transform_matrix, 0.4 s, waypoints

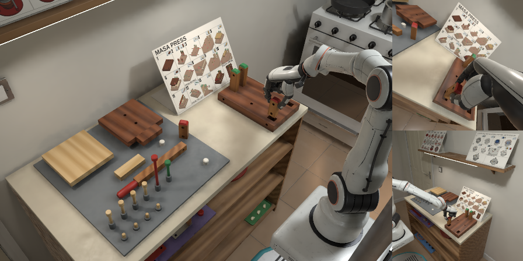R 508 -250 130, 1 1 -100, 100 1 1, 15, tips 22 42 176, 22 93 178, 9 64 89, -14 60 80, -31 60 72. Base. Camera -50 762 1070, 50 -50 -71, -70 -71 1
matrix: -0.013 1.000 0.012 0.508 1.000 0.013 0.009 -0.250 0.009 0.012 -1.000 0.130; gripper: 0.015; thumb: 0.022 0.042 0.176; index: 0.022 0.093 0.178; middle: 0.009 0.064 0.089; ring: -0.014 0.060 0.080; little: -0.031 0.060 0.072
base: 0.000 0.000 0.000

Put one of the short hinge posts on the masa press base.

matrix: -0.012 1.000 0.010 0.509 1.000 0.012 0.000 -0.253 0.000 0.010 -1.000 0.114; gripper: 0.000; thumb: 0.023 0.065 0.170; index: 0.025 0.070 0.171; ring: -0.015 0.060 0.080
